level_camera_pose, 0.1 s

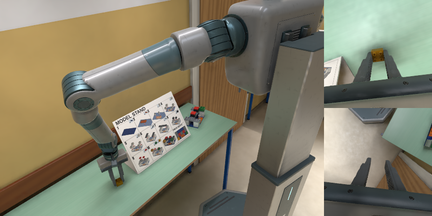R 466 647 1206, 0 100 0, -90 0 44, 39. L -287 835 712, 0 100 0, -85 -1 -53, 30. Base. Camera 853, -4 52 85, 100 8 0
R616662551500600500410500544039 L428709428500600500415499447030 B500500500

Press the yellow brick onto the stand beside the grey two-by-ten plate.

L432700429500600500415500447000
